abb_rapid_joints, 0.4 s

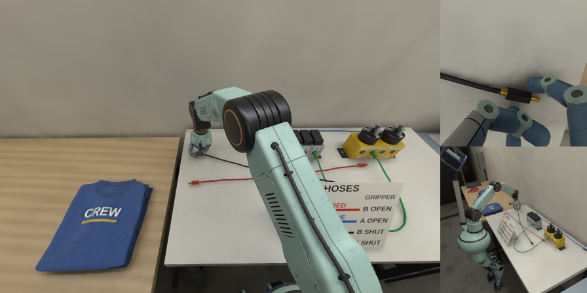R joints -13 49 70 2 49 -36, 611 155 16, 6 6 -100, 67 73 9, 39, tips 0 28 102, 24 13 146, -24 13 147. Torso joints 281. Base. Camera 49 193 670, 66 -15 -74, -22 -98 0
MoveAbsJ [-12.7,49.3,69.6,1.5,49.5,-35.9], vmax, fine, tool0;
g_MoveTo 39.0;
Set_thumb [0.0,28.0,102.3];
Set_index [23.7,12.8,145.9];
Set_middle [-24.0,13.3,146.6];
Set_torso [280.9];
Set_base [0.0,0.0,0.0];

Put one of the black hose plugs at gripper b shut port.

MoveAbsJ [-12.4,47.6,70.3,1.6,50.4,-36.2], vmax, fine, tool0;
g_MoveTo 37.6;
Set_thumb [0.0,27.9,102.8];
Set_index [22.7,12.8,146.9];
Set_middle [-23.6,13.2,147.0];
Set_base [0.0,-0.2,0.0];
